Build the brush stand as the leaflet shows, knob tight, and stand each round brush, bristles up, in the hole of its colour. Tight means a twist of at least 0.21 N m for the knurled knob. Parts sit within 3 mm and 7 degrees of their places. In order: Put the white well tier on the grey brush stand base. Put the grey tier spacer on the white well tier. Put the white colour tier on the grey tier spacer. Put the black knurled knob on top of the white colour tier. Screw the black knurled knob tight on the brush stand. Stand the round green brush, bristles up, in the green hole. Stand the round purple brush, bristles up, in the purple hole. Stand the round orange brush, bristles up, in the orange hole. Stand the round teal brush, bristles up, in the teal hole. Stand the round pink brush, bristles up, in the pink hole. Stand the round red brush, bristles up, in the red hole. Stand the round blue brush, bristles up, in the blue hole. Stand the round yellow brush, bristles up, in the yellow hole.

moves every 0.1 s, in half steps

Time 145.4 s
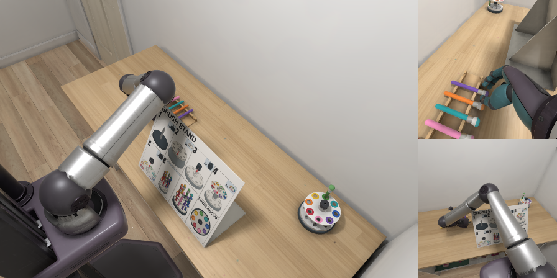C551 R465731468528586542562517424022t515529624i524565625m506565625r490540566l479539559e470634405

hold
R503498497
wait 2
R501504498
R503510500
R506524502
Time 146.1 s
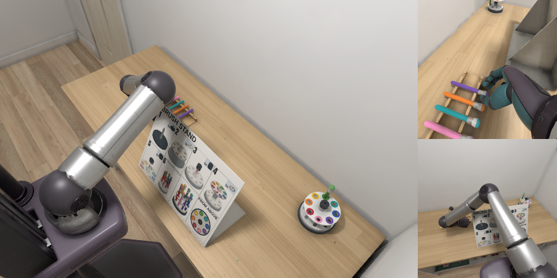C551 R466732468528586542562517424022t515529624i524565625m506565625r490540566l479539559e470634405

R509532505502500501500
R509532505
R506528502
hold
R501508498
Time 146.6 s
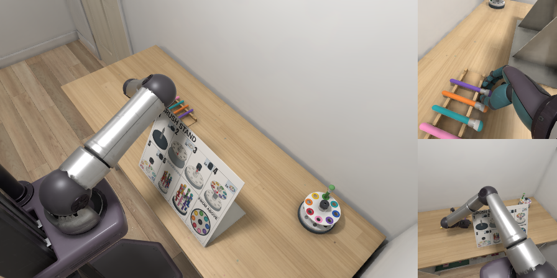C551 R467738469528586542562517424022t515529624i524565625m506565625r490540566l479539559e470638407

hold
hold
hold
Rt500505500i500495500m500495500
hold
Rt500505500i500495500m500495500
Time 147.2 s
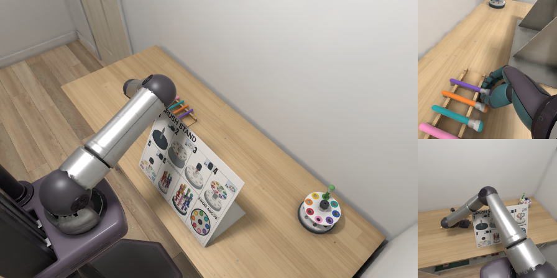C551 R467738469528586542562518424014t515532625i524561625m506561626r490540566l479539559e470638407

Rt500499500i500495500m500499500
Ri500494500
Rt500507498i499497499m500497499
Rt501514496i499497498m500494498r500500497l500500498
Rt501513497i499498498m500496498
